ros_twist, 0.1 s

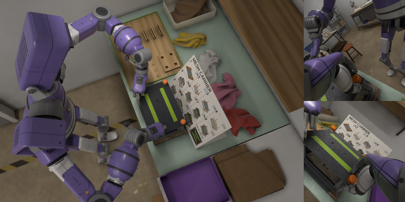R 433 -121 186, 1 0 -100, 89 46 1, 34, tips 15 22 125, 24 70 125, 6 71 125, -10 40 65. L 363 108 187, 0 0 -100, 27 96 0, 33, tips 16 -22 124, 24 -70 125, 6 -70 125, -10 -40 65. Base. Camera 454 -413 1414, -2 35 -94, 100 -8 -5

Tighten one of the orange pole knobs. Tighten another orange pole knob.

right_twist: {linear: {x: 0.003, y: -0.002, z: 0.000}, angular: {x: -0.03, y: -0.01, z: 0.12}}
right_gripper: {position: 0.034}
right_thumb: {thumb_x: 0.000, thumb_y: 0.000, thumb_z: 0.000}
right_index: {index_x: 0.000, index_y: 0.000, index_z: 0.000}
right_middle: {middle_x: 0.000, middle_y: 0.000, middle_z: 0.000}
right_ring: {ring_x: 0.000, ring_y: 0.000, ring_z: 0.000}
left_twist: {linear: {x: 0.000, y: 0.000, z: 0.000}, angular: {x: 0.00, y: 0.00, z: 0.00}}
left_gripper: {position: 0.033}
left_thumb: {thumb_x: 0.000, thumb_y: 0.000, thumb_z: 0.000}
left_index: {index_x: 0.000, index_y: 0.000, index_z: 0.000}
left_middle: {middle_x: 0.000, middle_y: 0.000, middle_z: 0.000}
left_ring: {ring_x: 0.000, ring_y: 0.000, ring_z: 0.000}
cmd_vel: {linear: {x: 0.000, y: 0.000}, angular: {z: 0.00}}
